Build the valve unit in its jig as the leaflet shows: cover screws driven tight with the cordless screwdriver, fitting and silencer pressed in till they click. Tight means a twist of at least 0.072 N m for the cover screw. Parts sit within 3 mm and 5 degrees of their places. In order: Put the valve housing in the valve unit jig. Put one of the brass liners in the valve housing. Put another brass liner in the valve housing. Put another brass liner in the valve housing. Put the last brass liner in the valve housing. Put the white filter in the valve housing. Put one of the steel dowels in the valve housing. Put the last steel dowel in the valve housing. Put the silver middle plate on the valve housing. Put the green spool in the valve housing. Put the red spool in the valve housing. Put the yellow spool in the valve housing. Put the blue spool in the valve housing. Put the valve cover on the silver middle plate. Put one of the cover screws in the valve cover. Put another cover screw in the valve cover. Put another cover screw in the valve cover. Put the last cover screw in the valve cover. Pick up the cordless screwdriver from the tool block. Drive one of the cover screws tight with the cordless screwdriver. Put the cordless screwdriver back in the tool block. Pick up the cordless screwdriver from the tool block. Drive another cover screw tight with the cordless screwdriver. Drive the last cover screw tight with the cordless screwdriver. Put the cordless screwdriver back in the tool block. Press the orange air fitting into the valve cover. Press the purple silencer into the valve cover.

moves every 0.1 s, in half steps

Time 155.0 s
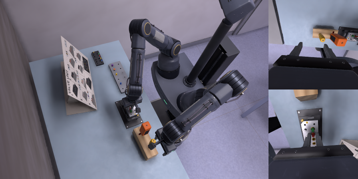C559 R530810397499600500409499459015e532703458 L565767328500600500458500591076e623680371

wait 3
R500490503
R497480506500500500504
R495462514
R493450529
R487462556
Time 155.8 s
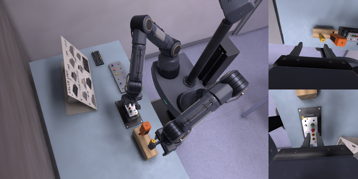C559 R529803399499600500409499459019e533699464 L565767328500600500458500591076e623680371

R481488577500500500503
R479500589
R479500592
R479504592
R479508592
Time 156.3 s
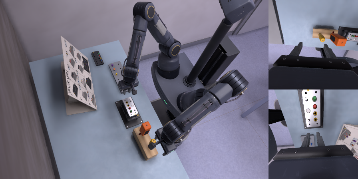C559 R523802421499600500409499459022e536694481 L565767328500600500458500591076e623680371

R477514590
R476516586501500499505
R473518586
R474518585
R475520588500500500497
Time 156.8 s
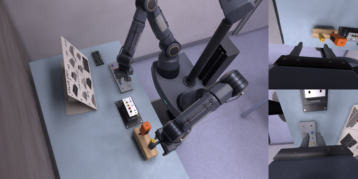C559 R516807444500600500409500459027e539693495 L565767328500600500458500591076e623680371

R475520588
R473522589
R476524586
R481536569
R484546548
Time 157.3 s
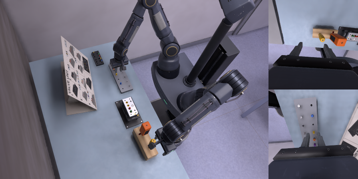C559 R509814466500600499409500459024e540694505 L565767328500600500458500591076e623680371

R489542527501500501500
R495528512
R500514503
hold
hold
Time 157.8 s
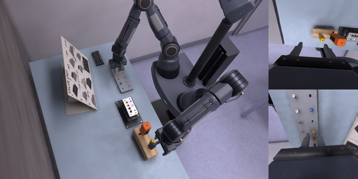C559 R507821470500600500409500459024e535697504 L565767328500600500458500591076e623680371

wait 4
R501500499
hold
hold
hold
R503506500500500500503
R503516500500500500497
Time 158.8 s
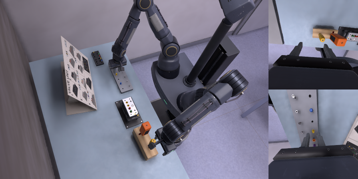C559 R507821469500600500409500459024e535698504 L565767328500600500458500591076e623680371

R501526499
R503534497
R504530498
R503520500
hold
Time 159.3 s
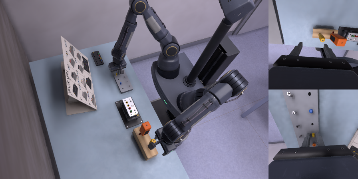C559 R508829469500600500409500459021e529702501 L565767328500600500458500591076e623680371

hold
hold
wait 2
R503500500499500501478
hold
R501498501500500500500
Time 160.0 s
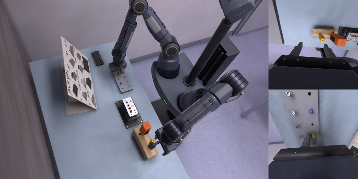C559 R508829469499600500409499459018e529702501 L565767328500600500458500591076e623680371

hold
hold
hold
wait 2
R501490501
R501478501
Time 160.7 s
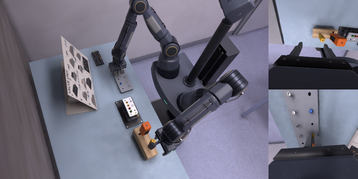C559 R508828469500600500409500459007e530702501 L565767328500600500458500591076e623680371

R501458501
R503442497
R509432476
R515432454
R518448433
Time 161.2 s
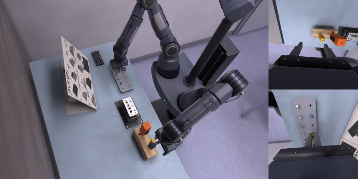C559 R509812462499600500409499459007e539694503 L565767328500600500458500591076e623680371

R520464418
R523472410e487502467
R523472413
R526474415
R527474414
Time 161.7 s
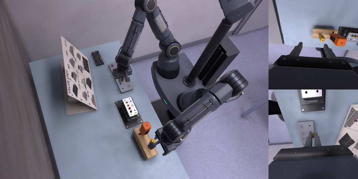C559 R516805439500600500409500459007e538693494 L565767328500600500458500591076e623680371

R527478414
R526480415
R528482412
R530486414
R530494414
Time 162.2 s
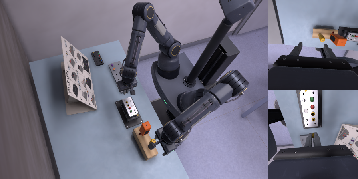C559 R523801416500600500409500459007e535695479 L565767328500600500458500591076e623680371

R531502418
R529512429
R522518449
R511522473
R505520491
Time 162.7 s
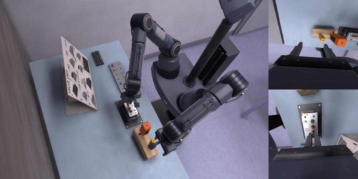C559 R528805401500600500409500459007e533700465 L565767328500600500458500591076e623680371

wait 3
R501500501
hold
hold
R501500501
R501502501
R500502503
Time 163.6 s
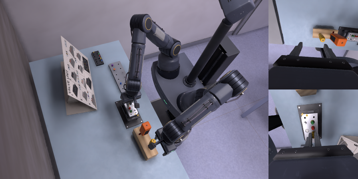C559 R528806401500600500409500459007e532700464 L565767328500600500458500591076e623680371

R500502503
R500504503
R501504501
R501504501
R501504501
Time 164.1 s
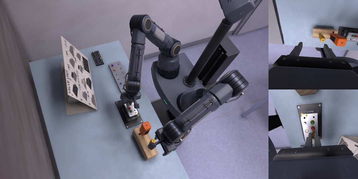C559 R528807401500600500409500459007e532701463 L565767328500600500458500591076e623680371

R501504501
R501504501
hold
R500502503
R500504503
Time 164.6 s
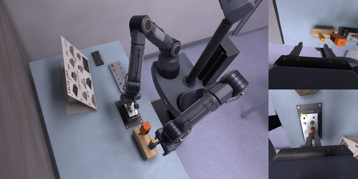C559 R528809401500600500409500459007e532701463 L565767328500600500458500591076e623680371

R501504501
R501504501
R501504501
R503504503
R503502503
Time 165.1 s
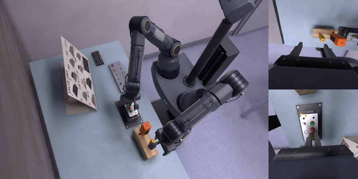C559 R528810401500600500409500459007e531702462 L565767328500600500458500591076e623680371

R503502503
R501504501
R501504501
hold
R501502501
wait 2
R501498501 L503496503
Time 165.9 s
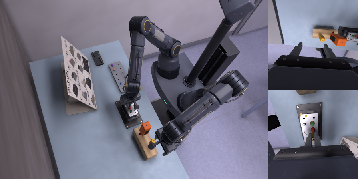C559 R528811401500600500409500459007e531702462 L565767328500600500458500591076e623680371

hold
hold
L500498503
R500500503500500500514
R500500503500500500508
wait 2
